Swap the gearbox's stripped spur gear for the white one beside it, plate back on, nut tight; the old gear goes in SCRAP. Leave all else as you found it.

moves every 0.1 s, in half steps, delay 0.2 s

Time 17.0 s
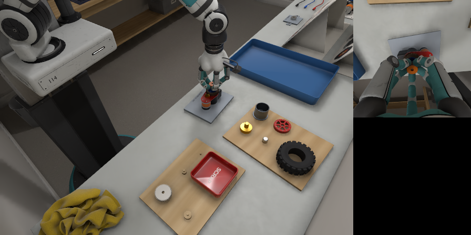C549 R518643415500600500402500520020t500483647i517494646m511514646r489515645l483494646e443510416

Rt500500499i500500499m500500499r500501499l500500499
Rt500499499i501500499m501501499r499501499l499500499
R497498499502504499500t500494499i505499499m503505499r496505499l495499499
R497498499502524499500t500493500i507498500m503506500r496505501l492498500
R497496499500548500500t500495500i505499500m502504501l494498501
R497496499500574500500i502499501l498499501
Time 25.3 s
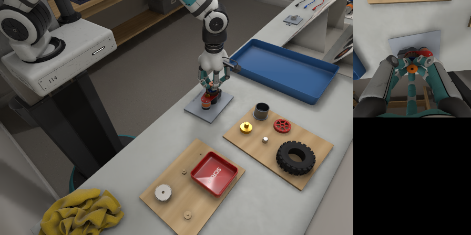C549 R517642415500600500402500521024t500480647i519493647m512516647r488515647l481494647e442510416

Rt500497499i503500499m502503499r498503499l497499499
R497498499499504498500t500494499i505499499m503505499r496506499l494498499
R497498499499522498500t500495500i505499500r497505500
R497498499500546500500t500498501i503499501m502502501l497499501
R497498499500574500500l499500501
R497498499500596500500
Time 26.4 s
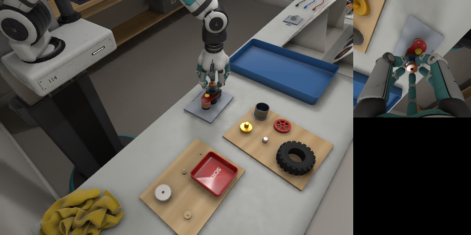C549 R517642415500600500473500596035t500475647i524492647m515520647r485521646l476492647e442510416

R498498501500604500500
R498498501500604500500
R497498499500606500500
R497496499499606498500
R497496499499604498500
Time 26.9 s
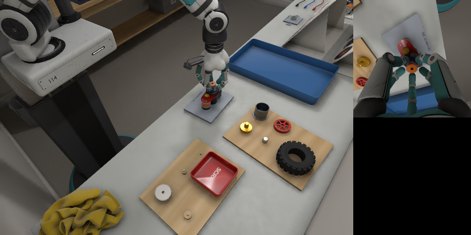C549 R518642415500600500565500576035t500475647i524492647m515520647r485521646l476492647e443510416

R496498501500604500500
R497498499500606500500
R497498499500606500500
R497498499500604500500
R497498499502604499500
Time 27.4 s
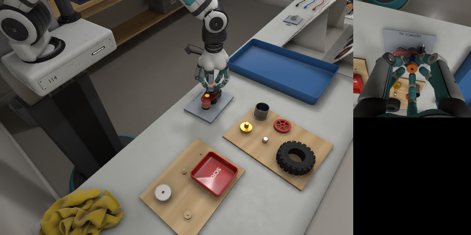C549 R518642415500600500599500489035t500475647i524492647m515520647r485521646l476492647e442510416

R497498499502606499500
R497498499500606500500
R497498499500604500500
R497496499500604500500
R497496499500606500500
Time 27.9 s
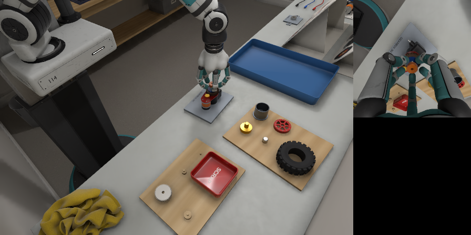C549 R518642415500600500548500412035t500475647i524492647m515520647r485521646l476492647e443510416

R497498499500606500500
R496498501500604500500
R496498501499604498500
R497498499499606498500
R497498499500604500500
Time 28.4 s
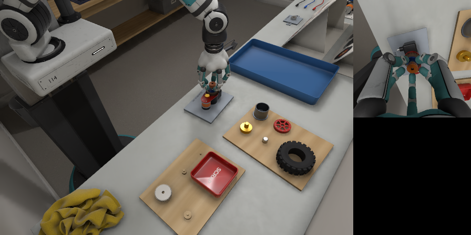C549 R517642415500600500454500411035t500475647i524492647m515520647r485521646l476492647e442510416

R497498499500574500500
R497498499500532500500
hold
R497496499500500500500
Rt500501500i499500500m499499500l501500500
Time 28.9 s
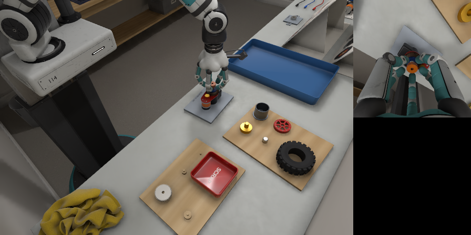C549 R517642415500600500416500446035t500475647i524492647m515520647r485521646l476492647e442510416

R498498501t500505500i495501500m497496500r502497500l504501500
R498500501t500505500i495502500m496495500r502496500l505502500
R497500499t500506500i494502500m496495500r502496500l505502500
Rt500505500i494502500m496495500r503496500l505502500
Rt500506500i494502500m499499499r503496500l506502500
Rt500500499i499500499r503496500l501500499
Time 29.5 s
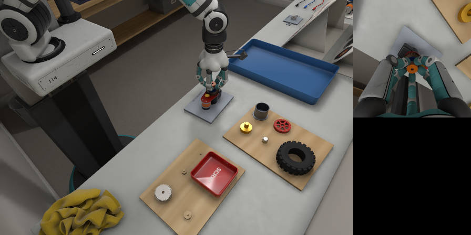C549 R518642415500600500416500446024t500481647i519494647m512516648r488517647l481494647e443510416

Rt500507496i490503494m493490494r505493495l509503495
Rt500515491i479507487m486481487r511484488l519506488
R497498499500484500500t500517491i477508486m485480486r512483487l521507487
R497498499500460500500r512484488
R497498499500432500500
R496496501500410500500i479507487m487481487r513485488
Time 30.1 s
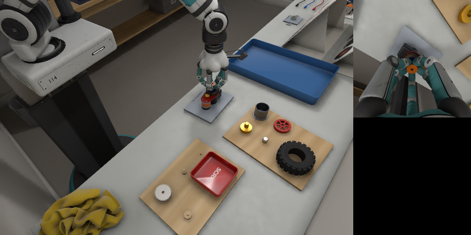C549 R518643415500600500420500439020t500482647i517495647m511514647r488514646l483494646e443510416

R496496501500398500500t500517491i478507486m486480486r514484487l522508486
R497498499500396500500t500519489i475508484m484478484r516481485l524509484
R497498499500396500500t500522486i471509479m482475479r518478480l528510480
R497496499500394500500
R497496499500394500500t500521487r518478481
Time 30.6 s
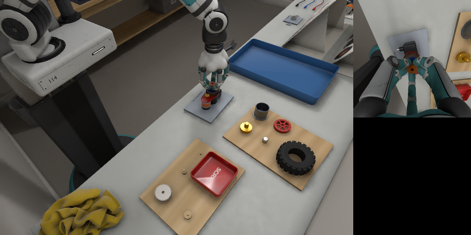C549 R518643415500600500493500400020t500483647i517495647m511514647r489515646l483495646e443510416

R497496499500396500500
R497496499500396500500
R497496499500394500500
R497496499500394500500
R497496499501394502500
